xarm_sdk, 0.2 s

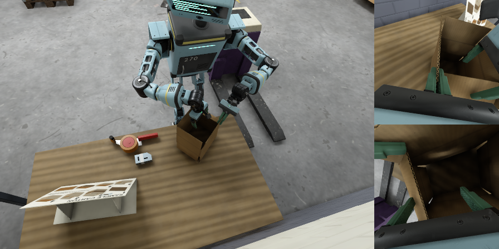R 528 -111 211, 0 25 -97, 59 -78 -20, 109. L 597 -21 244, 44 -61 -66, -81 -59 1, 5. Base. Camera 1080 -409 1115, -50 19 -84, 28 96 5
right.set_servo_cartesian([528.4, -111.0, 210.7, -168.3, -8.5, 35.6])
right.set_gripper_position(843)
left.set_servo_cartesian([596.6, -21.2, 243.7, 178.8, -48.8, -52.7])
left.set_gripper_position(37)
base.move(0.0, 0.0, 0.0)

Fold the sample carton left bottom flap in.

right.set_servo_cartesian([533.2, -124.1, 186.0, -178.4, -5.3, 37.3])
right.set_gripper_position(820)
left.set_servo_cartesian([599.1, -17.3, 239.0, 181.1, -48.0, -55.0])
left.set_gripper_position(3)
base.move(0.1, -0.1, 0.0)
